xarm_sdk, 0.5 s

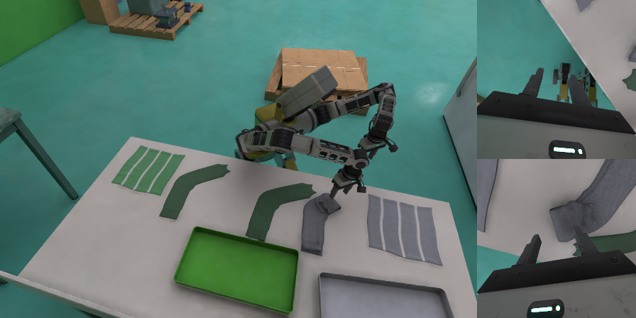R 449 11 873, -1 -10 -99, -6 -99 10, 64. L 370 220 913, 0 0 -100, -11 -99 0, 50. Base. Camera 853 -671 1822, -60 30 -74, 46 89 0
right.set_servo_cartesian([448.9, 10.9, 873.1, 174.1, 0.3, -3.4])
right.set_gripper_position(497)
left.set_servo_cartesian([369.8, 219.7, 913.3, 180.0, -0.1, -6.4])
left.set_gripper_position(384)
base.move(0.0, 0.0, 0.0)

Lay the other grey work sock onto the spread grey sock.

right.set_servo_cartesian([447.2, 7.9, 813.5, 174.1, 0.2, -2.3])
right.set_gripper_position(374)
left.set_servo_cartesian([370.3, 219.5, 913.1, 180.0, 0.0, -6.4])
